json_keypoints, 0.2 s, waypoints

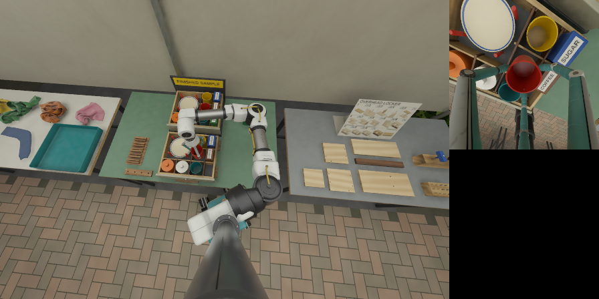R 437 -16 160, -1 -1 -100, -54 -84 1, 72, tips 0 -43 199, 37 21 199, -36 21 199. Base. Camera 39 -22 1083, 33 -16 -93, -44 -90 0
{"arm": {"points": [437.4, -14.5, 279.9, 461.6, 23.2, 159.4, 411.6, -54.3, 160.4], "thumb": [0.0, -43.1, 198.9], "index": [36.8, 21.1, 199.1], "middle": [-36.5, 21.0, 199.2]}, "base": [0.0, 0.0, 0.000]}

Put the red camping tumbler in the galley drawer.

{"arm": {"points": [437.3, -14.8, 253.3, 457.4, 16.5, 132.9, 415.7, -48.1, 133.7], "thumb": [0.0, -24.1, 196.0], "index": [11.7, 6.1, 193.2], "middle": [-11.6, 6.7, 193.3]}, "base": [0.0, -0.1, 0.000]}
